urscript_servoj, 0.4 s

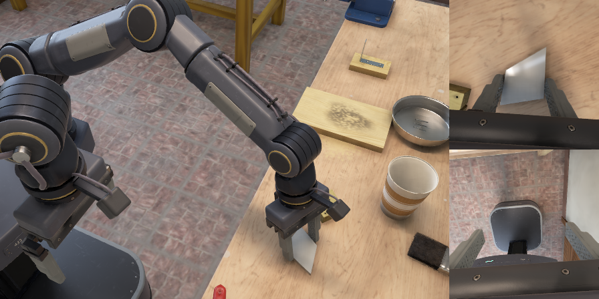R joints -23 20 4 88 -19 82 31, 433 -106 223, 0 0 -100, 0 -100 0, 110. L joints -3 61 7 53 -24 56 -13, 692 130 17, 23 -12 -97, -47 -88 0, 56. Torso joints 505. Camera 733 -302 750, -28 60 -75, 91 42 0
servoj([-0.4022, 0.3491, 0.0743, 1.5323, -0.3389, 1.4349, 0.5497]) # right
rq_move(0) # right
servoj([-0.0589, 1.0645, 0.1149, 0.9215, -0.4200, 0.9811, -0.2204]) # left
rq_move(126) # left
set_torso([0.505])

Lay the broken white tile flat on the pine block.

servoj([-0.0770, 1.0073, 0.1243, 0.8749, -0.4053, 1.0827, -0.2375]) # left
rq_move(162) # left
